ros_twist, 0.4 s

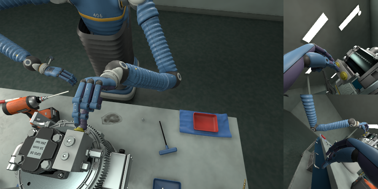R 509 -101 41, 13 60 -79, 17 77 61, 30, tips 15 19 144, 23 64 142, 6 64 142, -10 65 137. L 862 224 473, 100 -2 -7, -7 10 -99, 7, tips 17 -25 144, 15 -62 142, 7 -33 76, -9 -31 66. Camera 955 381 837, -46 -5 -88, -13 99 1

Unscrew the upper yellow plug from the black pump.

right_twist: {linear: {x: 0.000, y: 0.002, z: 0.000}, angular: {x: 0.00, y: 0.00, z: 0.00}}
right_gripper: {position: 0.030}
right_thumb: {thumb_x: 0.000, thumb_y: 0.000, thumb_z: 0.000}
right_index: {index_x: 0.000, index_y: 0.000, index_z: 0.000}
right_middle: {middle_x: 0.000, middle_y: 0.000, middle_z: 0.000}
right_ring: {ring_x: 0.000, ring_y: 0.000, ring_z: 0.000}
left_twist: {linear: {x: -0.001, y: -0.001, z: 0.003}, angular: {x: 1.85, y: -0.08, z: 0.00}}
left_gripper: {position: 0.008}
left_thumb: {thumb_x: 0.000, thumb_y: 0.000, thumb_z: 0.000}
left_index: {index_x: 0.000, index_y: 0.000, index_z: 0.000}
left_middle: {middle_x: -0.001, middle_y: 0.000, middle_z: 0.005}
left_ring: {ring_x: 0.000, ring_y: -0.001, ring_z: 0.003}
